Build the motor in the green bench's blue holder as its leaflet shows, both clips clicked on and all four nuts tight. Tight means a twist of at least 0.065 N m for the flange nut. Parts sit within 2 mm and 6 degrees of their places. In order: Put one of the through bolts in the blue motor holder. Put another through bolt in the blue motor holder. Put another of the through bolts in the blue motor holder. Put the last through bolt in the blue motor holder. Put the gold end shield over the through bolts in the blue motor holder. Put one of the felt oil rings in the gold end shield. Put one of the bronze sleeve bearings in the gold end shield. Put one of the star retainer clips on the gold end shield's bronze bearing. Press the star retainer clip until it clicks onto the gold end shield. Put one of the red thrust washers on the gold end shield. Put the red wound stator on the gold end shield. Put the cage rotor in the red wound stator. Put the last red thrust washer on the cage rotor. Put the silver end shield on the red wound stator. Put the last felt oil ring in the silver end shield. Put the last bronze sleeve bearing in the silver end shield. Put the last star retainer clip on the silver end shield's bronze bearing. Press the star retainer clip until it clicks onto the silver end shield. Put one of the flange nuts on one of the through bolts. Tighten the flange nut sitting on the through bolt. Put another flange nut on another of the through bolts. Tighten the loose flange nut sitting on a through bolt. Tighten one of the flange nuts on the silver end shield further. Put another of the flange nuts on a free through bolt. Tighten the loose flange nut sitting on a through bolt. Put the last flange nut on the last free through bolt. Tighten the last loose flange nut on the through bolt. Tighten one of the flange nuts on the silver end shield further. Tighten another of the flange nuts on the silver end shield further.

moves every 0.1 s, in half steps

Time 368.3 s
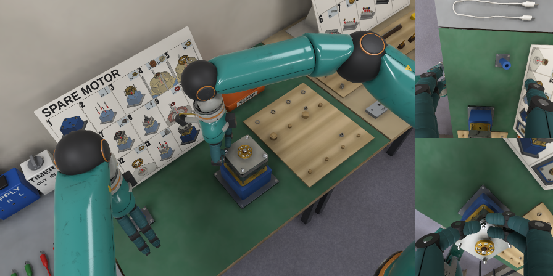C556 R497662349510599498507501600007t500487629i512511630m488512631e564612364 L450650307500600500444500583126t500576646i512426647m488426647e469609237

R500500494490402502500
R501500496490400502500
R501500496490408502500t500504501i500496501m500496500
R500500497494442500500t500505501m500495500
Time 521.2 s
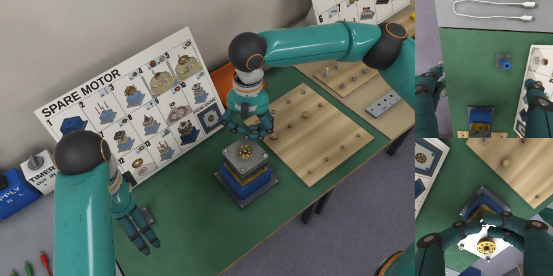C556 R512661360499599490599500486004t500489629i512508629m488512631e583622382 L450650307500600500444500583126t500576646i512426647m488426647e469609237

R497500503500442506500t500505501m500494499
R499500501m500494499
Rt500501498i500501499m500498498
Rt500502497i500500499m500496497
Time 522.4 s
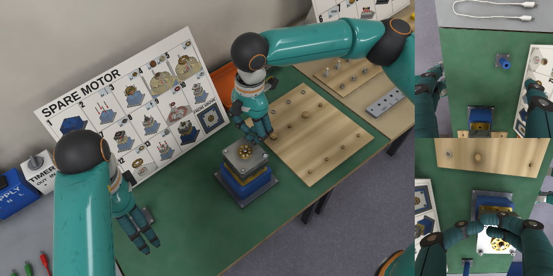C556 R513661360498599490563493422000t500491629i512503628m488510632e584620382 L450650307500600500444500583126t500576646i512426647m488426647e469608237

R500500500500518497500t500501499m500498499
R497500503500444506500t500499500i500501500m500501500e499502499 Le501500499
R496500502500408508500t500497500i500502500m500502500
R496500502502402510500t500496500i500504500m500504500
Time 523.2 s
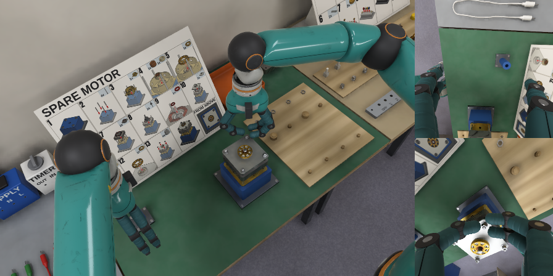C556 R512662360498599490600502503008t500487629i512511630m488513631e583623382 L450650307500600500444500583126t500576646i512426647m488426647e469608237

hold
R500500500m500499500
Ri500501500
hold
R500500497500502500500t500504500i500496500m500496500
Rt500505500i500495500m500495500
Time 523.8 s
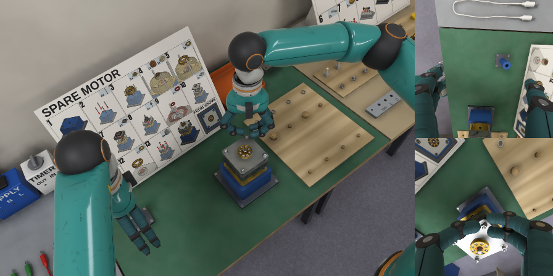C556 R512662360498599490600502502007t500487629i512511630m488511631e583623382 L450650307500600500444500583126t500576646i512426647m488426647e469608237

R500500500t500505500m500495500
Rt500504500i500495500m500495500
Rt500500498i500500499m500498498
Rt500502497i500499499m500496497
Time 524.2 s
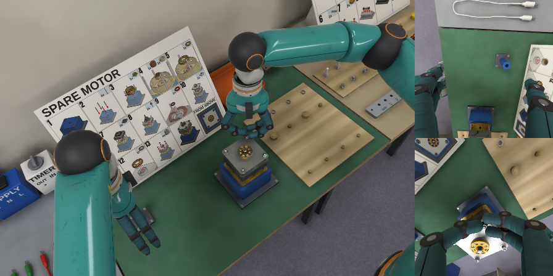C556 R512661360498599490600502502000t500490630i512506630m488509632e583623382 L450650307500600500444500583126t500576646i512426647m488426647e469608237

Rt500504496i500499498m500495496
hold
R500500500500508497500t500505497i500498499
R503500500500540494500m500494497
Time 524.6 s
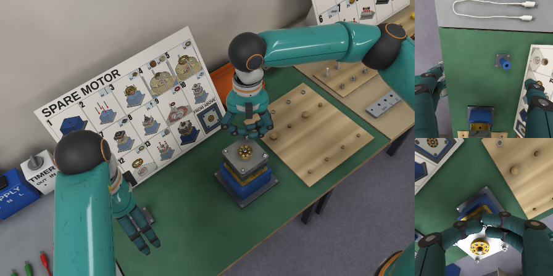C556 R512662360499599490600501500000t500490629i512505629m488509631e583623382 L450650307500600500444500583126t500576646i512426647m488426647e469608237

R504500498498576493500e506490503
R504500498500594492500i500499500
R504500498498598490500
R505500497498598490500e506488500
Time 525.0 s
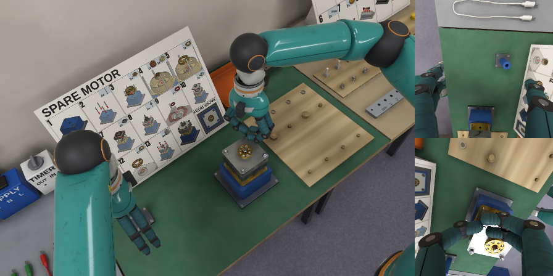C556 R512662360498599490580495440000t500490629i512504628m488509632e584621382 L450650307500600500444500583126t500576646i512426647m488426647e469608237

R503500497498584490500t500504498m500495497
R500500500500516497500t500501499m500498499
R497500503500442506500t500499500i500501500m500501500
R497500503502408510500t500497500i500503500m500502500e497510500
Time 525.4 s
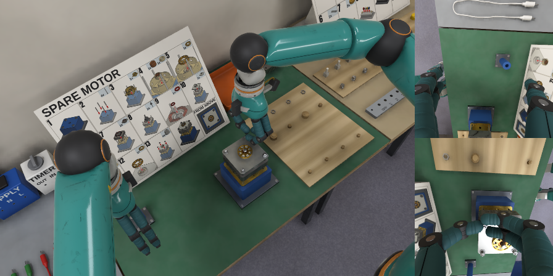C556 R513662360499599490571494430000t500490629i512504628m488509632e584621382 L450650307500600500444500583126t500576646i512426647m488426647e469608237

R496500502501402511500t500496500i500504500m500504500
R496500502502402510500t500497500i500505500e496506499
R495500503502408510500t500505500i500498502m500494499
R496500502502442507500i500498502m500494499
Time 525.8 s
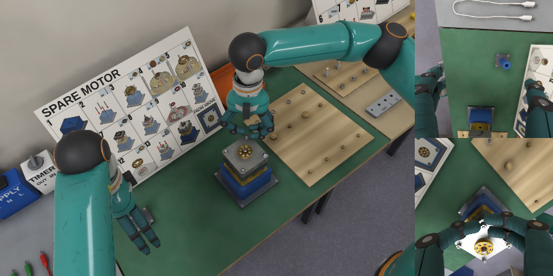C556 R512661360498599490600501494005t500488629i512508629m488512632e583622382 L450650307500600500444500583126t500576646i512426647m488426647e469608237

Ri500497502m500494499
Rt500500499i500501500m500499499
Rt500501498i500500499m500497498
Rt500503497i500498498m500495497
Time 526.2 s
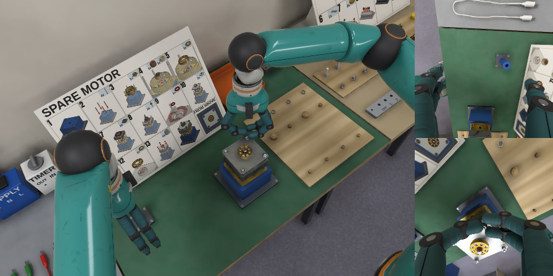C556 R512662360498599490600502503000t500491629i512506630m488509631e583623382 L450650308500600500444500583126t500576646i512426647m488426647e469608237

R500500500499506499500t500504497i500497498
R501500499498540496500t500504498
R504500498500576492500m500495497e504490501
R505500497498594490500i500499500m500494497
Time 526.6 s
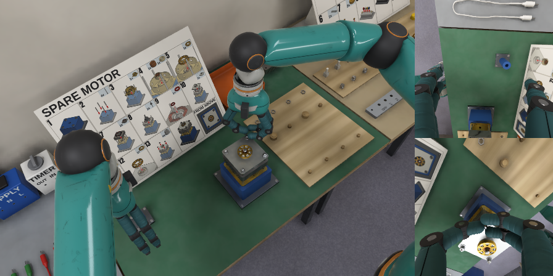C556 R512662360499599490594498466000t500492628i512504629m488509631e583622382 L450650308500600500444500583126t500576646i512426647m488426647e469608237

R504500496498600490500
R503500497498600490500e506486500 Le500500500
R501500496500584492500m500495497
R499500499500516497500t500501500m500498499
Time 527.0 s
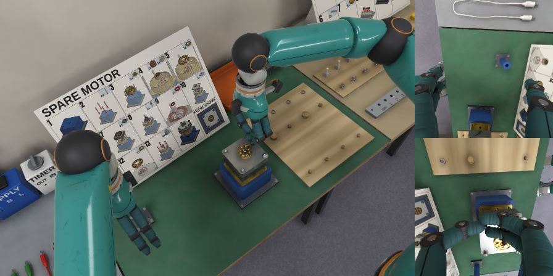C556 R513662360498599490556493417000t500492628i512503629m488509631e585620382 L450650307500600500444500583126t500576646i512426647m488426647e469608237

R496500502500444506500t500499500i500501500m500501500
R495500503502408510500t500497500i500503500m500503500
R493500502502400510500t500496500i500504500m500504500e493506499
R493500502502400510500t500496500i500504500
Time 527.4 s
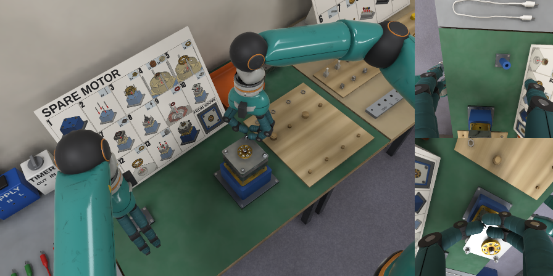C556 R512662360498599490595498468002t500490628i512506629m488511631e584622382 L450650308500600500444500583126t500576646i512426647m488426647e469608237

R494500500502406510500t500503502i500498502m500494500
R497502500500442506500i500497502m500494499
R499500501500480503500m500494499
R500500500t500500499i500501500m500498498
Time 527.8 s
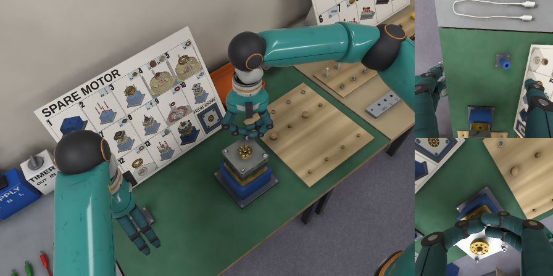C556 R512662361498599490600502503000t500492631i512504631m488509632e583623382 L450650308500600500444500583126t500576646i512426647m488426647e469608237

Rt500502497i500500498m500497497
Rt500504496i500498498m500495497
R499500499500506497500
R501498499500540494500t500503498i500499500m500496498e503488500
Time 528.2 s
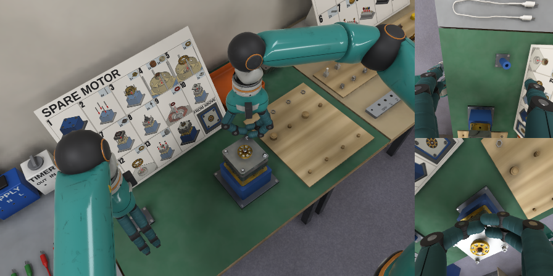C556 R512662360499599490600501498000t500492629i512503629m488509631e583623382 L450650308500600500444500583126t500576646i512426647m488426647e469608237

R504498498498578493500t500501499i500501501m500497499
R505500497500596492500t500501499
R504500496498598490500t500502499i500500499m500496498
R501500496498598490500m500495498e504486498
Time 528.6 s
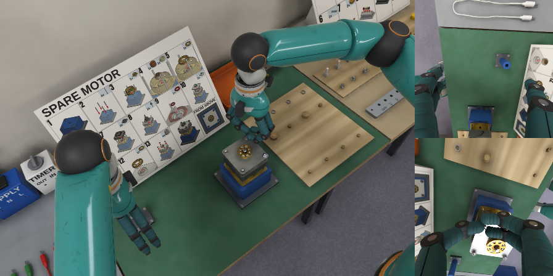C556 R513662360498599490575494434000t500493629i512504629m488509631e584622382 L450650308500600500444500583126t500576646i512426647m488426647e469608237

R500500497498586490500i500499500m500496498
R499500499500518497500t500501500i500500501m500499500
R496500502500444506500t500499500i500501501m500501500
R495500503502408510500t500497500i500503500m500503500
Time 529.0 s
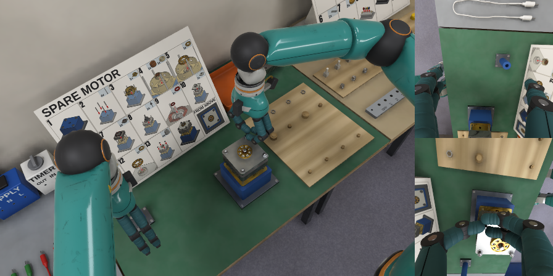C556 R513662360498599490576494436000t500492629i512504630m488509632e584621382 L450650308500600500444500583126t500576646i512426647m488426647e469608237

R495500503502400510500t500496500i500504500m500504500e493506499
R494502500502398510500t500496500i500504500
R494500500502406510500t500496500i500503500
R496500502500442506500t500498500i500504500m500501499
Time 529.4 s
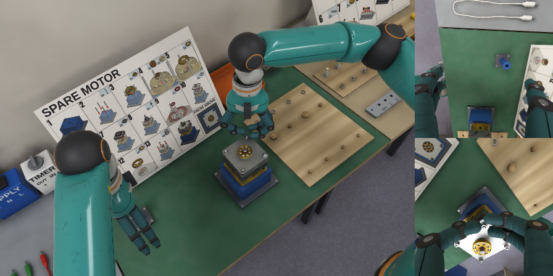C556 R512662360499599490600501499006t500488629i512509630m488513632e583623382 L450650307500600500444500583126t500576646i512426647m488426647e469608237

R499500501500478503500m500500499
Rt500499501i500503501
hold
hold
R500502500
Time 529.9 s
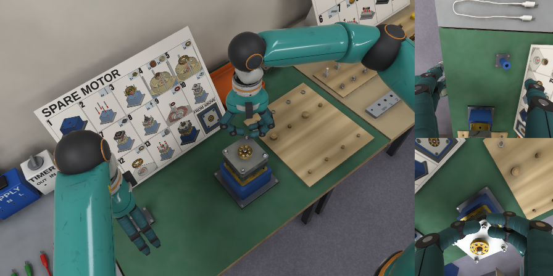C556 R512662360498599490600502504008t500487629i512512630m488513631e583623382 L450650307500600500444500583126t500576646i512426647m488426647e469608237

R501502499500498500500t500505500i500496500m500496500
Ri500495500m500495500
Rt500505500i500495500m500495500
Rt500499500i500495500m500495500
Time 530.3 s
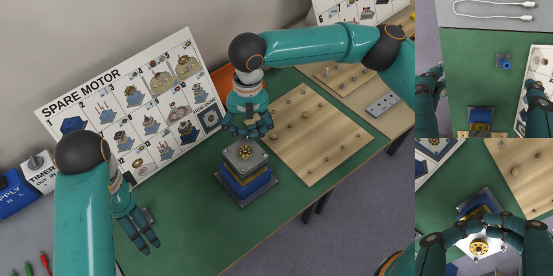C556 R512662360498599490600502505001t500490630i512507631m488510632e583623382 L450650307500600500444500583126t500576646i512426647m488426647e469608237

Rt500501499i500500499m500498499
Rt500503497i500500499m500497498
Rt500506496i500499498m500497497
hold
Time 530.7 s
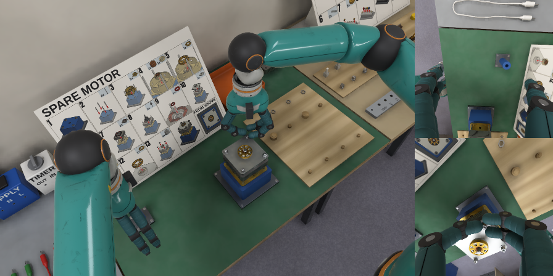C556 R512662360498599490600502504001t500490630i512506629m488509631e583623382 L450650307500600500444500583126t500576646i512426647m488426647e469608237

R500500500500508500500t500506497i500498499m500495497
R501500499498542496500e504488501
R504500498500578492500
R506500500499596489500i500499500
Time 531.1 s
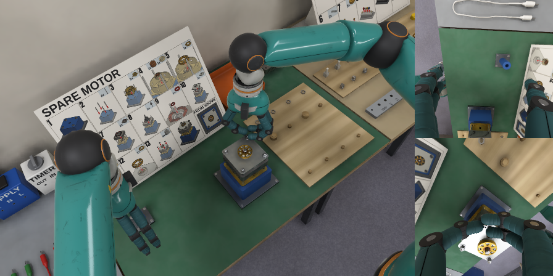C556 R512662360498599490594498466000t500491630i512505628m488510631e583622382 L450650308500600500444500583126t500576646i512426647m488426647e469608237

R505500497498598490500
R505500497498598490500e507490501
R503500497498586490500t500503498m500495497
R501500499500518497500t500501499m500498499
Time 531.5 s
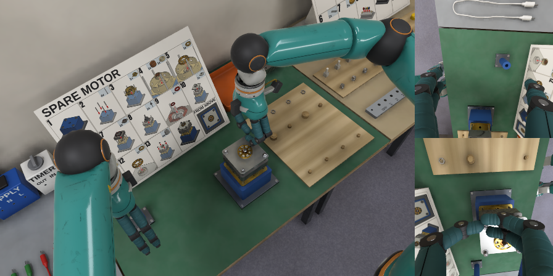C556 R513662359499599490556492417000t500491629i512504628m488510631e584620382 L450650307500600500444500583126t500576646i512426647m488426647e469608237

R499500501500444506500t500499500i500501500m500501500
R496500504502408510500t500497500i500503500m500502500e496508502
R495500503501402511500t500496500i500504500m500504500
R496500502502402510500i500506501m500502500e496506499
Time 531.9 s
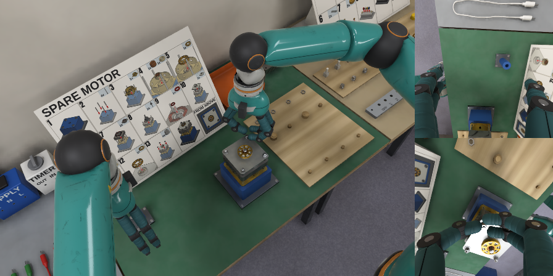C556 R512662360498599489595498469004t500488629i512507628m488512631e584622382 L450650307500600500444500583126t500576646i512426647m488426647e469608237

R496500502502408510500t500505500i500498502m500494499
R496500502502442507500i500497502m500494499
Rm500494499
Rt500501499i500501500m500498499
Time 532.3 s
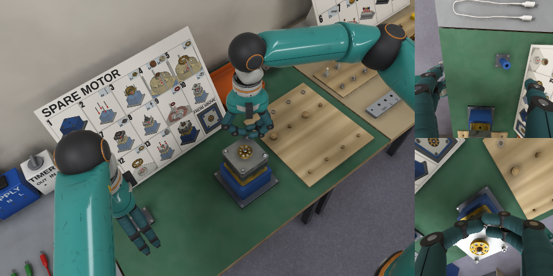C556 R512662360498599490600502503000t500491631i512505631m488510632e583623382 L450650307500600500444500583126t500576646i512426647m488426647e469608237

Rt500502497i500500499m500497498
Rt500504496i500499498m500495497
R500500500499506499500t500505496i500497498
R503500500498540496500t500506496
R504500498500578492500m500495497e504488501
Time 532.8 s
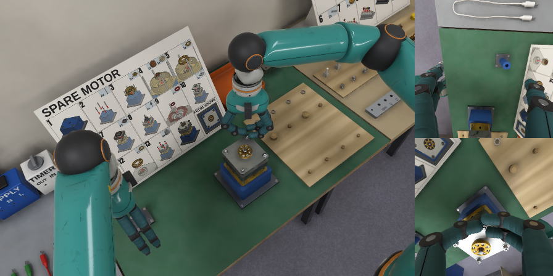C556 R512662360498599489600501491000t500490630i512504629m488509631e583623382 L450650307500600500444500583126t500576646i512426647m488426647e469608237

R504498498498594490500
R504498498498598490500m500494497
R505498497498598490500e506488500
R504498496500586492500t500504498m500495498
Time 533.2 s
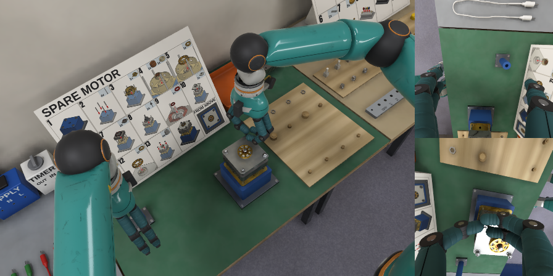C556 R513662360498599490568493427000t500491630i512503628m488510631e584621382 L450650308500600500444500583126t500576646i512426647m488426647e469608237

R501498499501518499500t500501499m500498499
R497500503500444506500t500499500i500501500m500501500
R496502504500408508500t500497500i500503500m500502500e496508499
R495502503502402510500t500496500i500504500m500504500
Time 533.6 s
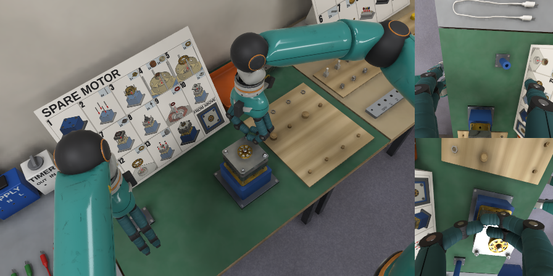C556 R513662360498599490583495444000t500490629i512504628m488511632e584621382 L450650308500600500444500583126t500576646i512426647m488426647e469608237

R496500502502402510500i500506501m500502499
R496500502502408510500t500505500i500499502m500494499
R496500502500442506500m500494499e499500499
Rm500494499
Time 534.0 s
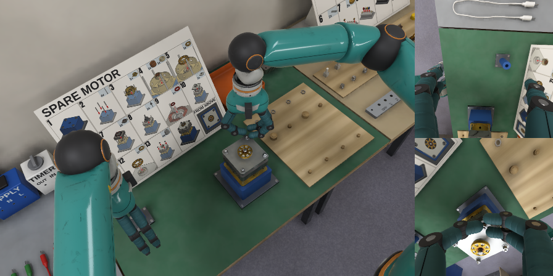C556 R512662360499599489600502501000t500491630i512506630m488509631e583623382 L450650307500600500444500583126t500576646i512426647m488426647e469608237

R500498500501496501500t500500499i500501500m500499499
R501502499t500501498i500500499m500497498
Rt500503497i500499498m500496497
R500500500499508499500i500498499
